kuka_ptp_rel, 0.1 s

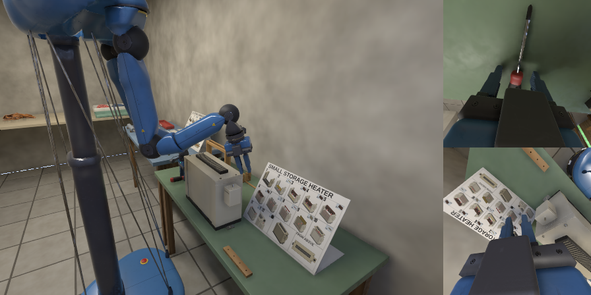R joints 34 0 120 0 -103 97, 407 -439 337, 24 -17 -96, -71 64 -29, 20. L joints 4 9 51 0 -63 -5, 415 239 18, -5 0 -100, -3 -100 0, 62. Torso joints 844. Base. Camera -97 -1101 708, 49 81 -32, 86 -51 0

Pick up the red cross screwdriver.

L: PTP_REL {A1 0.14, A2 -0.05, A3 0.10, A4 0.20, A5 0.04, A6 -0.25}
L: GRIP(59.5)
